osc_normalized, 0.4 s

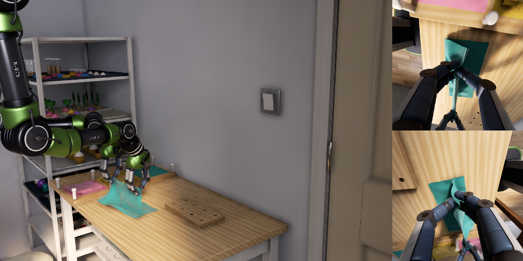R 489 -102 876, -9 5 -99, -100 -1 9, 0, tips 0 -8 146, 12 3 148, -12 3 148. L 474 75 877, -9 -7 -99, 99 9 -10, 0, tips 0 5 147, 12 -5 148, -12 -6 147. Base. Camera -136 -1302 1383, 59 78 -21, 80 -61 -3

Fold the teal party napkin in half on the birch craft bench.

[0.129, -0.007, -0.115, 0.010, 0.083, 0.015, 1.00, 0.000, 0.000, 0.000, 0.000, 0.000, 0.000, 0.000, 0.000, 0.000, 0.129, 0.000, -0.123, 0.002, 0.073, -0.007, 1.00, 0.000, 0.000, 0.000, 0.000, 0.000, 0.000, 0.000, 0.000, 0.000, 0.000, 0.000, 0.000]
